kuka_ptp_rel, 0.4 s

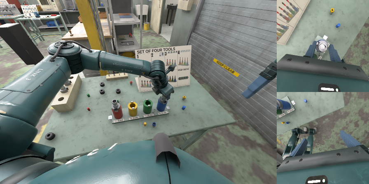R joints 113 68 -90 110 -74 107 -151, 390 -325 1100, 0 0 -100, 26 -97 0, 110. L joints 92 16 -102 95 -105 58 -143, 493 -51 919, 30 -31 -90, -74 -68 -1, 42. Torso joints 386. Base. Head 12 46. Camera 108 17 1315, 68 14 -72, 21 -98 0

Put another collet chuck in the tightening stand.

R: PTP_REL {A1 0.00, A2 -0.07, A3 0.00, A4 -0.04, A5 0.00, A6 0.01, A7 0.02}
L: PTP_REL {A1 5.83, A2 5.66, A3 2.79, A4 5.13, A5 5.02, A6 7.64, A7 5.95}
L: GRIP(46.4)
